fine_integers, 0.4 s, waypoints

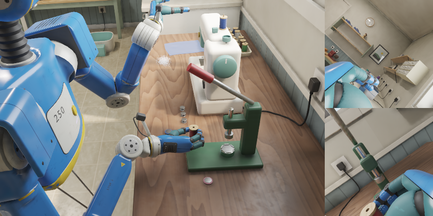R 469 114 83, 50 83 -24, 85 -52 0, 21, tips 15 28 124, 21 64 125, 4 65 125. L 428 478 379, 82 57 5, 57 -80 -18, 96, tips 15 12 123, 21 -106 124, 4 -106 125. Camera 419 -664 716, -5 82 -57, 100 2 -5
46861,11358,8262,-18256,-10207,-14186,2138,1506,2783,12439,2094,6371,12537,429,6471,12499,42832,47800,37930,-18060,-3925,-18003,9600,1512,1192,12311,2121,-10561,12426,403,-10614,12531

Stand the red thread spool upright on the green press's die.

54008,628,8338,-21285,-6524,-16586,666,1710,4596,11929,2080,5110,12147,440,5987,12367,42837,47784,37931,-18046,-3922,-18008,9600,1512,1192,12312,2121,-10561,12426,403,-10614,12531
